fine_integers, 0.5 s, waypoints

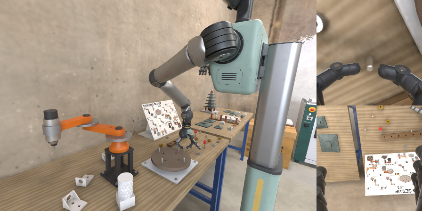R 366 -408 532, 0 0 -100, 0 100 0, 126, tips 0 -75 145, 23 74 147, 0 74 147, -23 74 147. L 322 -52 21, 0 0 -100, 64 77 0, 23, tips 0 21 129, 23 -100 132, 0 -19 130, -23 -99 132. Base. Camera -128 801 496, 62 -76 -19, -77 -64 4
36611,-40764,53176,-13,-31393,-31,12610,0,-7530,14509,2303,7363,14674,0,7363,14674,-2303,7363,14674,32153,-5178,2095,-10619,-29548,11,2272,0,2097,12858,2303,-9956,13191,0,-1945,13045,-2303,-9916,13222,0,0,0

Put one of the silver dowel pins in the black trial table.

36624,-40756,53192,-13,-31405,-10,12610,0,-7528,14510,2303,7360,14675,0,7360,14675,-2303,7360,14675,32183,-5177,1406,-10634,-29571,11,1917,0,1847,12858,2303,-10275,12885,0,-1595,13045,-2303,-10275,12885,4,-9,-2
